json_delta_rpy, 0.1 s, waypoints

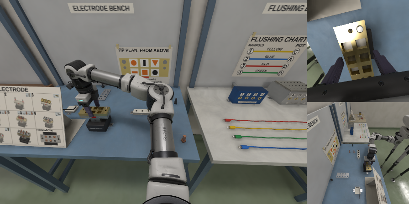R 607 451 127, 1 1 -100, 97 24 1, 70. Base. Camera 253 23 545, 75 21 -63, 27 -96 0

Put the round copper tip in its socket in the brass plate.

{"arm": {"position": {"x": -0.7, "y": -8.6, "z": 26.0}, "rotation": {"roll": -0.4, "pitch": 0.3, "yaw": -0.5}, "grip": 0.66}}
